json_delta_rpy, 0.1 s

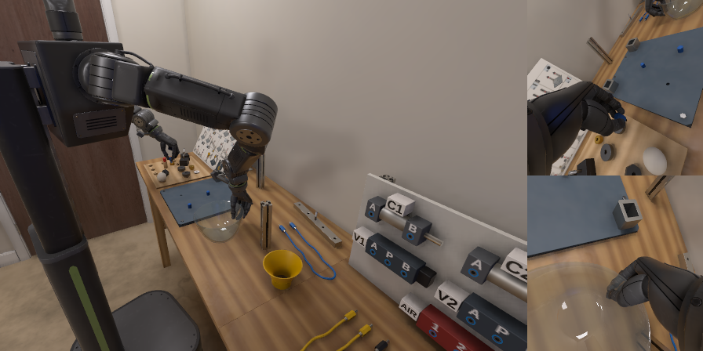R 361 -240 42, -46 -13 -88, 84 24 -48, 0, tips 14 36 104, 17 46 106, 1 43 105, -11 39 102, -23 40 92. L 375 221 131, -1 0 -100, -72 69 1, 6, tips 13 -29 104, 21 -47 106, 6 -49 105, -8 -34 48, -18 -34 43. Base. Camera -139 -853 590, 65 62 -44, 69 -72 2

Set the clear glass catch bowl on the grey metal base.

{"right": {"position": {"x": 0.1, "y": -0.2, "z": 4.3}, "grip": 0.01, "middle": {"middle_x": 0.0, "middle_y": 0.0, "middle_z": 1.5}}, "left": {"position": {"x": -4.3, "y": -20.4, "z": -12.2}, "grip": 0.00}}
